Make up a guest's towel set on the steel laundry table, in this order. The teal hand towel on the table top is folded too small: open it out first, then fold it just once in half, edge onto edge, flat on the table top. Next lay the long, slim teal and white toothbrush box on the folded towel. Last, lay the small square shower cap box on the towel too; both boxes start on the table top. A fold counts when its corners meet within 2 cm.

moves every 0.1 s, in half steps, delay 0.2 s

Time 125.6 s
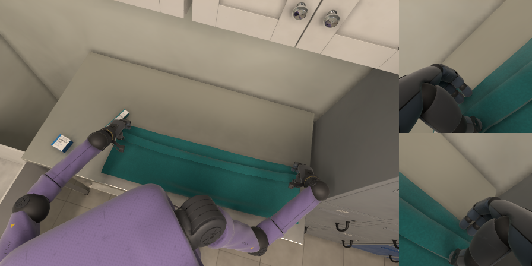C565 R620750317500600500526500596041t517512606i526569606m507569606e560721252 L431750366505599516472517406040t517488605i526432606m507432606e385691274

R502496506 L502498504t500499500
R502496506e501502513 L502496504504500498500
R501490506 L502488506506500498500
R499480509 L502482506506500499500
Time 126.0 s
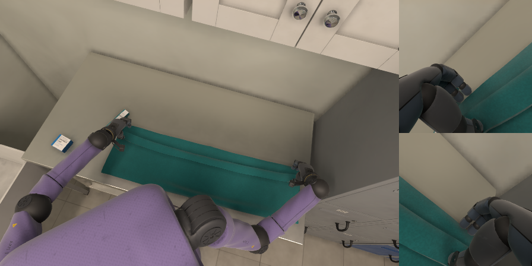C565 R621750319500600500526500596040t517512606i526568606m507568606e560720254 L431750368506598518472519406041t517488605i526432607m507432607e387692275

R498468510 L502468504508500499500
R498456510 L500456500
R492442506 L499442492504500498500e469474505
R488436503 L500436485
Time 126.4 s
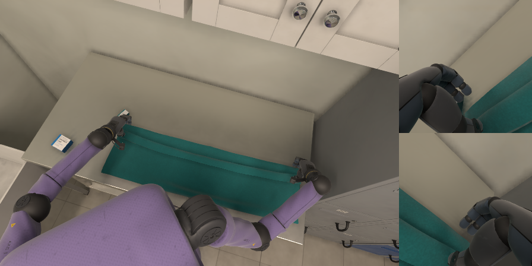C565 R621744322500600500526500596040t517512606i526568606m507568606e562719255 L432744369507597522472523407040t517488605i526432607m507432607e384690275

R490446502 L498446486
R494462501 L500464489
R497480497 L499480494
hold
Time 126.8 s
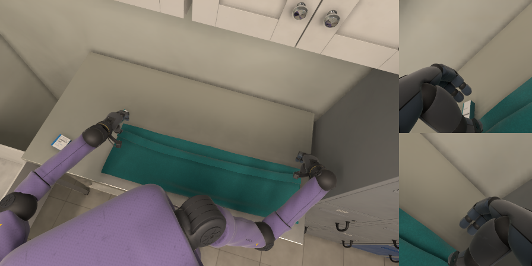C565 R619733323500600500527500596040t517512606i526568606m507568606e565716255 L431733367507597523472524407040t517487605i526432607m507432607e378685275

hold
hold
R502508488503502497500 L494508492502500499500
R502518475508502492500 L489518485506500498500
R503532462512500488500 L483530477509500496500
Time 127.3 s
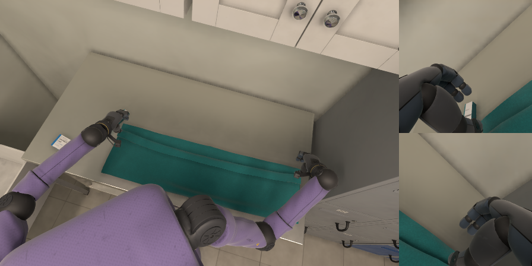C565 R619732323500600500527500596040t517512606i526568606m507568606e564717254 L431732367507597523472525407040t517487605i526432607m507432607e377686275

R505542452515500485500 L479540472512500497500
R508546449517502484500 L477544471512500497500
R509544455517502484500 L481542476510500498500
R508536473517500488500 L488536488507500497500
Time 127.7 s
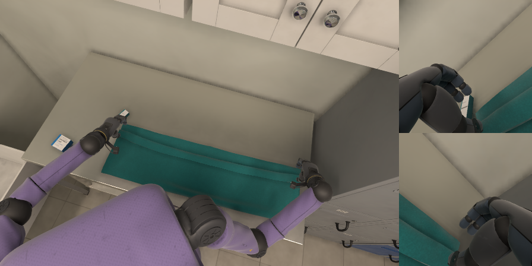C565 R621741315510599509527488596040t517512606i526568606m507568606e555723247 L428740363509595530473532409040t517487605i526432607m507432607e371694269

R506528493516500491500 L496528502507500497500
R507516510511500495500 L503518516
R505508522507500497500 L509508522504500498500
R504500529 L512500523504500500500
